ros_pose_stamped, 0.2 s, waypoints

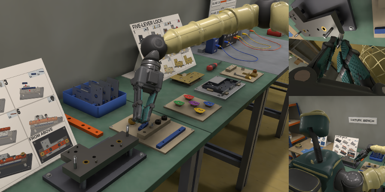R 638 -10 130, -26 64 -72, -70 -64 -32, 13. Camera 186 718 594, 47 -77 -42, -84 -54 5
pose: {position: {x: 0.6375, y: -0.0096, z: 0.1301}, orientation: {x: -0.871, y: 0.321, z: 0.249, w: 0.275}}
gripper: {position: 0.0133}

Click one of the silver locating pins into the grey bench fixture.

pose: {position: {x: 0.6392, y: -0.0017, z: 0.1424}, orientation: {x: -0.827, y: 0.361, z: 0.290, w: 0.319}}
gripper: {position: 0.0000}
